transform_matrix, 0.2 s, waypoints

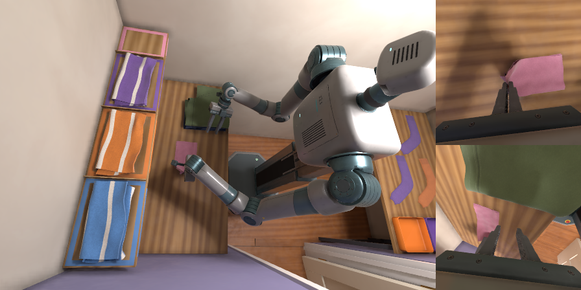R 428 -159 107, 23 56 -80, -96 1 -27, 44. L 561 80 54, 11 -9 -99, 0 -100 9, 4. Base. Camera 584 338 1202, -16 -35 -92, -98 -1 17
right matrix: 0.146 -0.963 0.228 0.428 -0.830 0.006 0.558 -0.159 -0.538 -0.270 -0.798 0.107; gripper: 0.044
left matrix: 0.994 -0.005 0.106 0.561 0.005 -0.996 -0.089 0.080 0.106 0.089 -0.990 0.054; gripper: 0.004
base: 0.000 0.000 0.000

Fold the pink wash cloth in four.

right matrix: 0.143 -0.963 0.227 0.428 -0.830 0.008 0.558 -0.160 -0.539 -0.268 -0.798 0.107
left matrix: 0.993 -0.006 0.116 0.561 0.003 -0.997 -0.073 0.067 0.116 0.072 -0.991 0.064; gripper: 0.006
